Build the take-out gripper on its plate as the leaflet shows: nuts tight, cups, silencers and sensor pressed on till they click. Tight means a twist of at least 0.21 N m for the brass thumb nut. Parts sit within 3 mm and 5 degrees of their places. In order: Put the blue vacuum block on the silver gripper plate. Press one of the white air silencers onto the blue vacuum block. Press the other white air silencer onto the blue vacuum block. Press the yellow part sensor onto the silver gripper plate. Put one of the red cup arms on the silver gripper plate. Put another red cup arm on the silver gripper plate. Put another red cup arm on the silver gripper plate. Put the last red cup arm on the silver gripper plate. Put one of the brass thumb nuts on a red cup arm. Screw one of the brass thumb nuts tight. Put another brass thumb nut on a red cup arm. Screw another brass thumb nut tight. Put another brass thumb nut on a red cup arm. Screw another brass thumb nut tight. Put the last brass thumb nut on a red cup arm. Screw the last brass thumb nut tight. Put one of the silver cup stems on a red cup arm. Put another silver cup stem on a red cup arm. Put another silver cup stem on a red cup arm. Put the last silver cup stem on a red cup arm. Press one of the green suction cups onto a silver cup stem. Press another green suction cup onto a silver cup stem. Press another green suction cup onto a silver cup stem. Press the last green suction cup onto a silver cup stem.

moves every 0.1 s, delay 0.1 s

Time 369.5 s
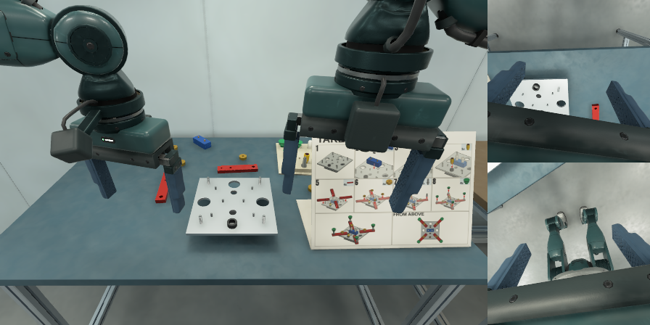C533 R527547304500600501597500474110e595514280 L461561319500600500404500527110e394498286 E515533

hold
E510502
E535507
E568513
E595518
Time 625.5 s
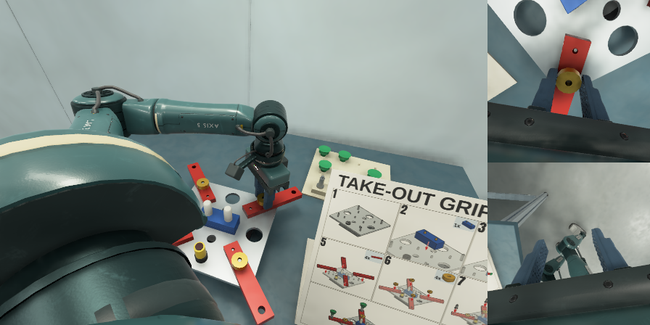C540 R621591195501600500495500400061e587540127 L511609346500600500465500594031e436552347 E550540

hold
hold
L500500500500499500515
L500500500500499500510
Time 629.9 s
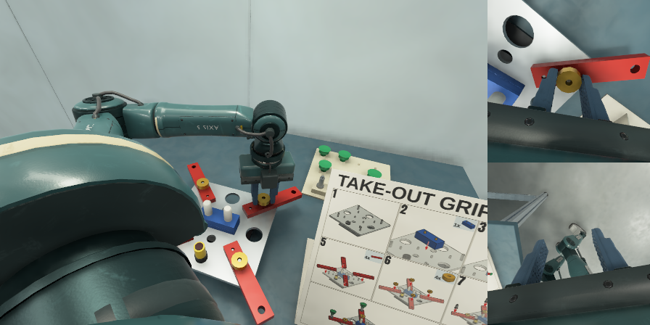C540 R621591195501600500495500400061e587540127 L512609347500600500599500489031e436555346 E550540

L500501501500555500500e501497501
L500501501500555500500
L501501501500555500500
L501501501500554500500
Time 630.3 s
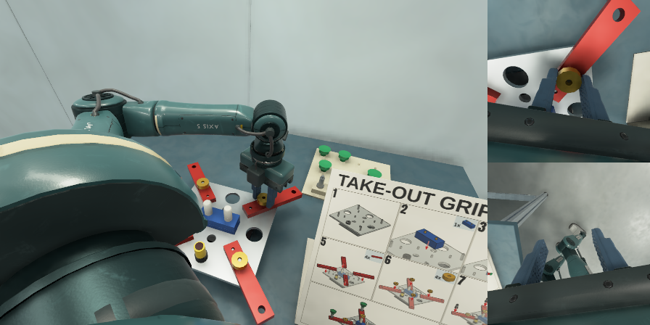C540 R621591195501600500495500400061e587540127 L512609346500600500558500419031e436554347 E550540

L501501501500554500500
L500501500500555500500
L500501500500555499500
L501501500500555500500
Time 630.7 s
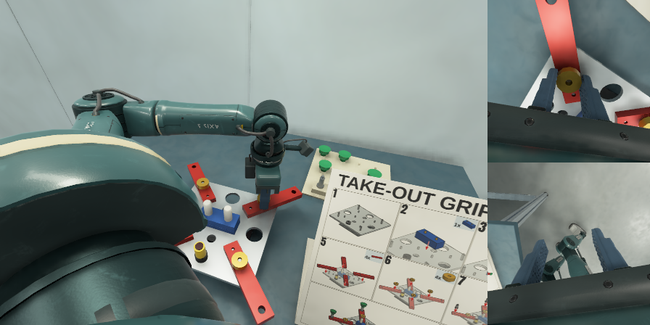C540 R621591195501600500495500400061e587540127 L512609346500600500479500402031e436553347 E550540

L501501500500555500500
L501501500500555500500
L501501500500554500500e500496501
L501501500499555500500
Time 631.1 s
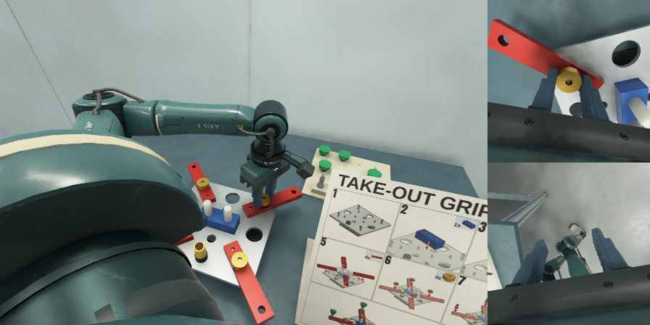C540 R621591195501600500495500400061e587540127 L511609346500600500413500450031e437553347 E550540

L500501499499555500500
L500501499500555500500
L500500499500555500500
L500500499499555500500
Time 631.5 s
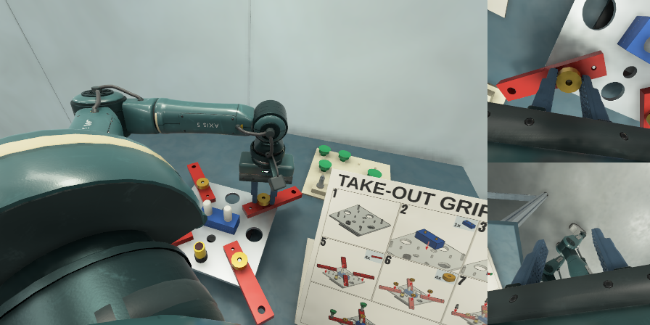C540 R621591195501600500495500400061e587540127 L511609346500600500405500531031e436552347 E550540

L500500499499555500500
L500500499500555500500
L500501499500551500500
L500501499500531500500
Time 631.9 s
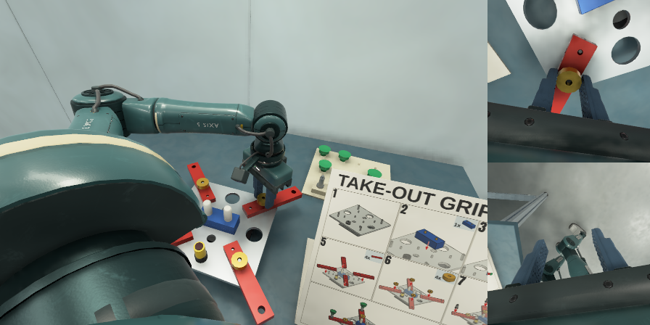C540 R621591195501600500495500400061e587540127 L511609346500600500457500590031e436552347 E550540

L500500499500511500500
hold
hold
L500500499500500500515
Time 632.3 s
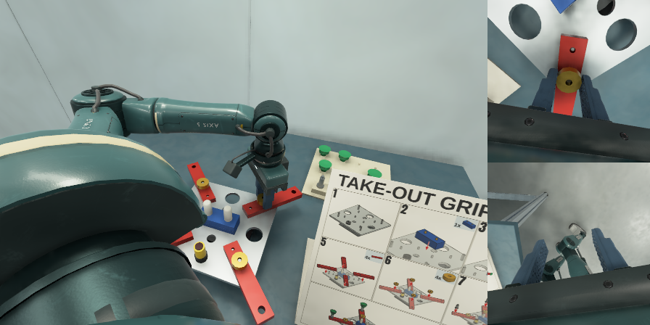C540 R621591195501600500495500400061e587540127 L511609346500600500467500594031e436552347 E550540

L500500499500500500511
L500500500
hold
L500500501500487500500
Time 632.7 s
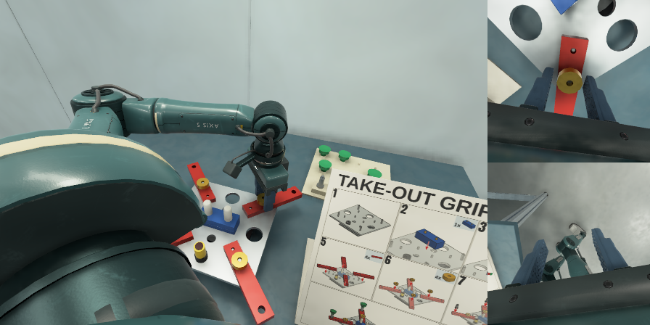C540 R621591195501600500495500400061e587540127 L511609346500600500467500594042e436552347 E550540

L500500500500465500500
L500500500500450500500
L500501500500446500500
L500501501500445500500e499499500
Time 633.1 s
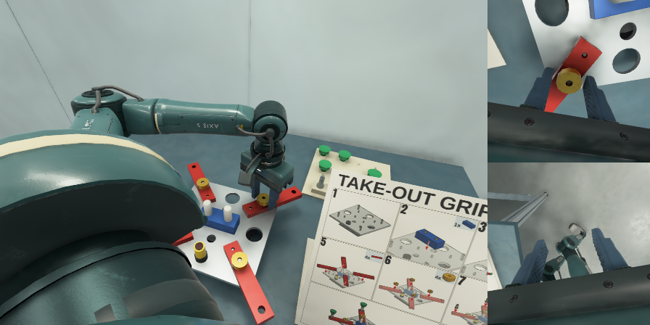C540 R621591195501600500495500400061e587540127 L511610346500600500416500554042e436553347 E550540

L500500501500445500500
L500500500500445500500
L500500500500446500500
L500500500500446500500
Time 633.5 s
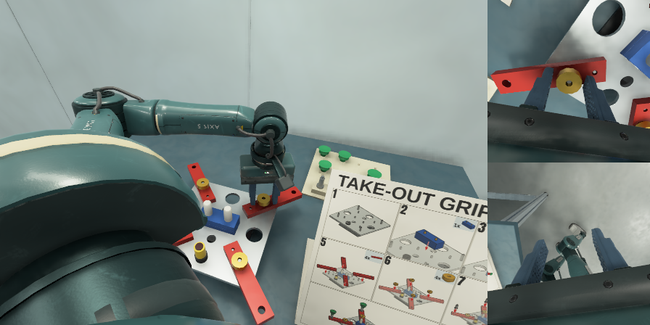C540 R621591195501600500495500400061e587540127 L511610346500600500404500473042e437553347 E550540

L500500500500446500500
L500500500500445500500
L500500500500445500500
L500500500500445500500e498499500
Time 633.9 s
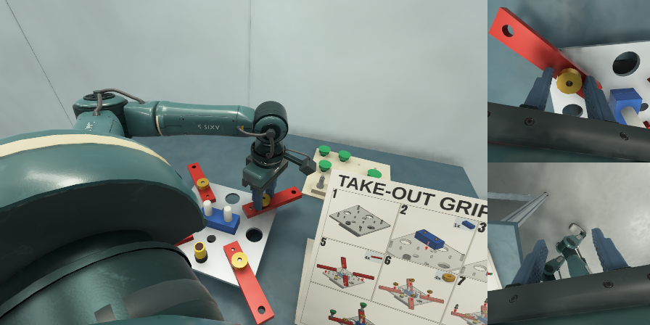C540 R621591195501600500495500400061e587540127 L512610346500600500455500410042e437554347 E550540

L500500500500446500500
L500500500500445500500
L499500500500446500500
L499500500501446500500
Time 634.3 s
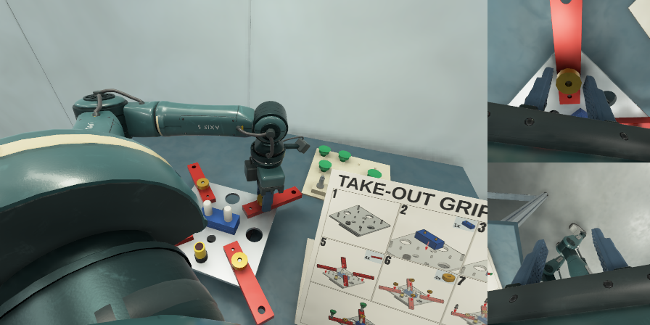C540 R621591195501600500495500400061e587540127 L512610346500600500536500407042e436554347 E550540

L500500500501445500500
L501500500500445500500
L501500500500446500500e501499501
L500500500500445500500
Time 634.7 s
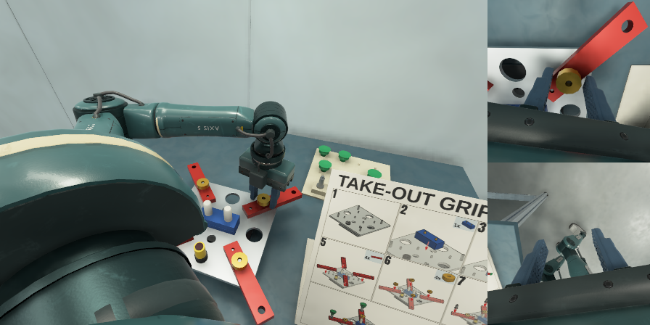C540 R621591195501600500495500400061e587540127 L512610347499600500594501465042e437554347 E550540

L500500500500446500500
L500500500500446500500
L500500500500446500500
L500500500500446500500
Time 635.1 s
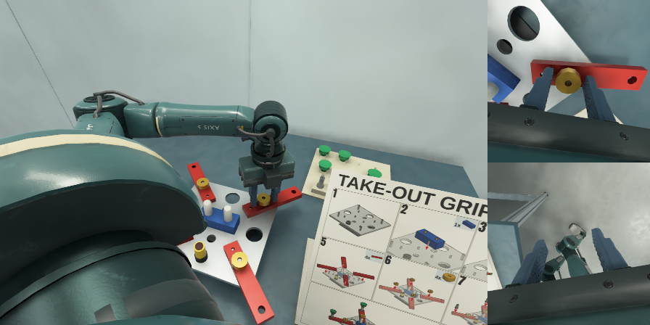C540 R621591195501600500495500400061e587540127 L512610347499600500589501546042e436555347 E550540

L500500500500446500500
L500500500500457500460
L500500500500479500500
hold
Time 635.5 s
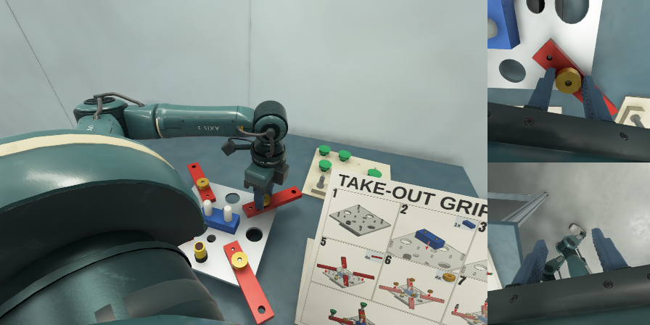C540 R621591195501600500495500400061e587540127 L511610347500600500548500588031e436556346 E550540

hold
L500500500500513500500
L500500500500535500500
L500500500500550500500
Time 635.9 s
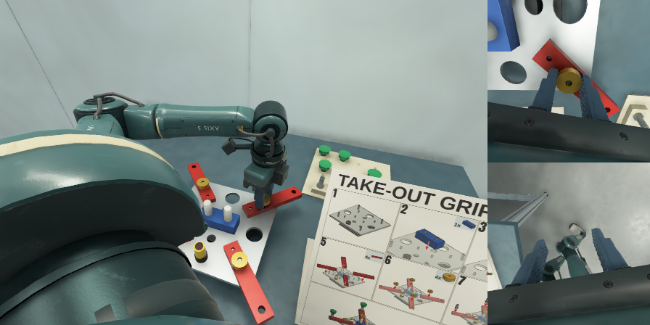C540 R621591195501600500495500400061e587540127 L511610347499600500568501573030e436555346 E550540

L500500500500555500500
L500500500500555500500
L500500500500554500500
L500500500500554500500e500495501
